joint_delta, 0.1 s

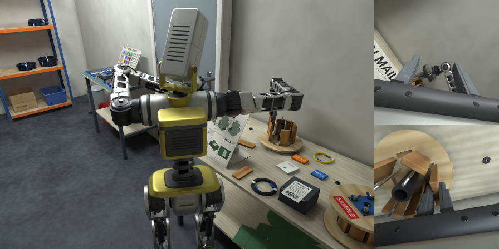R joints 50 83 -52 76 85 -87 53, 382 -577 942, 0 -1 -100, 87 49 0, 11. L joints 104 8 -107 114 -12 -45 -8, 406 -205 1170, 50 -87 0, -50 -29 82, 62. Torso joints 440. Base. Camera -932 86 1620, 88 -11 -46, -13 -99 -2

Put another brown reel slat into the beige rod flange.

R488501495497503518497489 L500500500500501500501500 B500500500
